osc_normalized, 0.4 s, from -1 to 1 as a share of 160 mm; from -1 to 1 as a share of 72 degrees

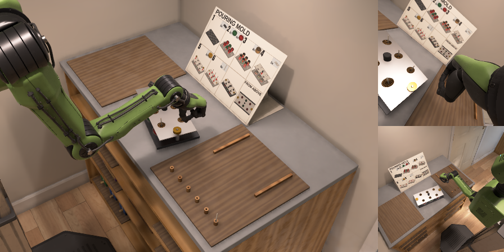R 550 -117 143, 1 0 -100, 99 11 1, 0, tips 17 40 107, 19 51 108, 6 44 71, -10 41 62. Base. Camera -60 -965 1120, 42 59 -69, 82 -57 1

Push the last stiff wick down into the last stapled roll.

[-0.171, -0.440, -0.002, -0.002, 0.001, -0.167, 0.99, 0.000, 0.000, 0.000, 0.000, 0.000, 0.000, 0.000, 0.000, 0.000, 0.000, 0.000, 0.000, 0.000, 0.000, 0.000]
